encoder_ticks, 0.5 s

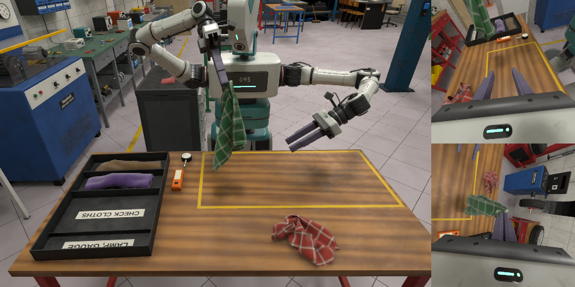R joints 141 39 -93 103 -78 77 -28, 493 -97 1258, 68 26 -68, 71 0 71, 2. L joints 98 65 -96 100 -38 60 -71, 468 150 1006, 5 -82 -57, -100 -1 -8, 50. Torso joints 307. Base. Camera 1299 -106 1535, -85 -2 -53, -1 100 -2
3653,2497,990,3217,1158,2919,1730,2,3166,2792,951,3186,1613,2729,1237,50,307,0,0,2048

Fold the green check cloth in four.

3653,2497,990,3217,1158,2918,1731,3,3166,2791,951,3186,1613,2729,1238,50,307,0,0,2048
